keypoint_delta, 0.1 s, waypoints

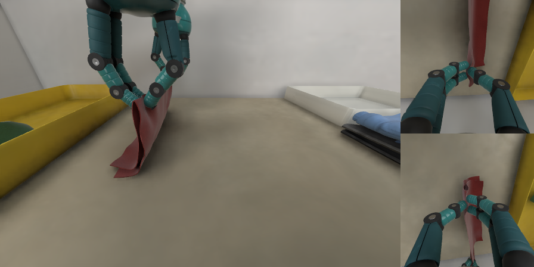R -75 47 188, -10 99 0, -99 -10 0, 0, tips 0 -9 145, 12 6 145, -12 6 146. L -77 46 412, -10 99 0, -99 -10 0, 0, tips 0 9 145, 12 -5 147, -12 -6 146. Base. Head 0 29. Camera 155, 0 48 88, 100 0 0

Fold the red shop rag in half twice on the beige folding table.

R498500500539504498469498498t500482501i500519501m500520500 L498499500468497500539503500t500518501i500479499m500480501 B500500500 E500505
